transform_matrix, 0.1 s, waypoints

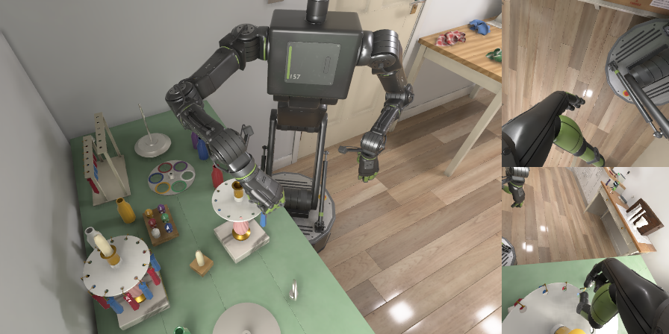R 556 -101 976, 1 -11 -99, 16 98 -10, 3, tips 18 34 106, 19 58 108, 7 45 63, -10 42 56, -22 42 51. L 85 268 698, -78 7 -62, -62 -19 76, 96, tips 15 12 123, 21 -106 124, 4 -106 125, -13 -107 122, -28 -104 102. Base. Camera 1026 -65 1630, -68 -10 -73, -13 99 -1
right matrix: -0.988 0.155 0.013 0.556 0.153 0.983 -0.105 -0.101 -0.029 -0.102 -0.994 0.976; gripper: 0.003; thumb: 0.018 0.034 0.106; index: 0.019 0.058 0.108; middle: 0.007 0.045 0.063; ring: -0.010 0.042 0.056; little: -0.022 0.042 0.051
left matrix: 0.071 -0.623 -0.779 0.085 -0.979 -0.195 0.067 0.268 -0.193 0.758 -0.623 0.698; gripper: 0.096; thumb: 0.015 0.012 0.123; index: 0.021 -0.106 0.124; middle: 0.004 -0.106 0.125; ring: -0.013 -0.107 0.122; little: -0.028 -0.104 0.102
base: 0.000 0.000 0.000

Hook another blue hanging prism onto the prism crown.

right matrix: -0.988 0.155 0.012 0.555 0.153 0.983 -0.106 -0.103 -0.028 -0.103 -0.994 0.974; gripper: 0.000; thumb: 0.018 0.036 0.104; index: 0.019 0.054 0.106; ring: -0.010 0.041 0.057
left matrix: 0.064 -0.631 -0.773 0.084 -0.980 -0.184 0.070 0.267 -0.186 0.753 -0.631 0.698
base: 0.000 0.000 0.001
